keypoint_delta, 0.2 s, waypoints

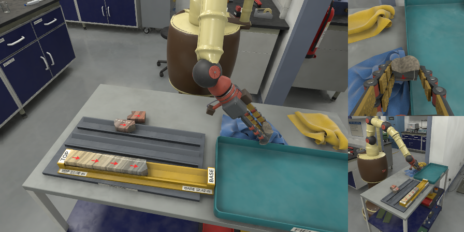R 302 499 491, 72 68 -13, -18 0 -98, 46. Base. Camera 583, 2 67 74, 100 -3 0

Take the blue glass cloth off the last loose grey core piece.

R501506500498500492501501510 B500500500
